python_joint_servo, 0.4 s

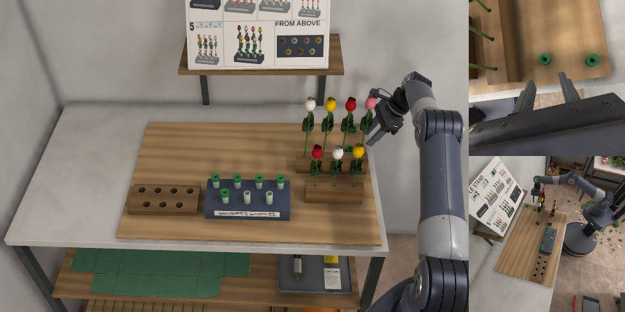R joints 50 78 27 29 83 -107, 561 -421 874, 30 40 -87, 79 -61 -1, 42. Torso joints 529. Base. Camera -80 624 2014, 55 -42 -72, -65 -76 -5
arm.servo_j([0.865, 1.370, 0.466, 0.509, 1.446, -1.876])
arm.gripper.move(0.042)
torso.move(0.529)
base.move(0.000, 0.000, 0.000)

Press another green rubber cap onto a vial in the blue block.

arm.servo_j([0.860, 1.405, 0.403, 0.512, 1.467, -1.863])
